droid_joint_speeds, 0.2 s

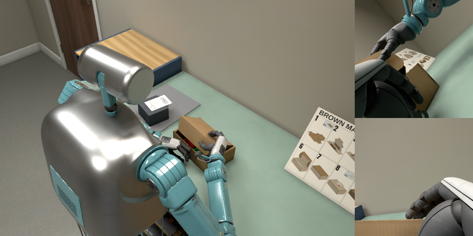R joints 11 43 -37 125 7 -17 89, 432 -64 149, 23 89 -40, 94 -10 33, 40, tips 18 13 125, 21 66 126, 5 71 126. L joints 53 44 -101 116 126 22 -78, 355 -9 32, 30 -54 -79, -38 69 -61, 12, tips 16 -34 124, 21 -60 125, 4 -60 125. Torso joints 347. Base. Camera -326 -693 1146, 51 54 -67, 73 -69 0

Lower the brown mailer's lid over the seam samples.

[-0.52, -0.35, 0.24, -0.03, -0.77, 0.23, -0.43, 0.73, 0.000, 0.000, 0.000, 0.000, 0.005, 0.000, 0.000, 0.000, 0.000, 0.00, 0.00, 0.00, 0.00, 0.00, 0.00, 0.00, 0.88, 0.000, 0.000, 0.000, 0.000, 0.000, 0.000, 0.000, 0.000, 0.000, 0.000, 0.000, 0.000, 0.00]
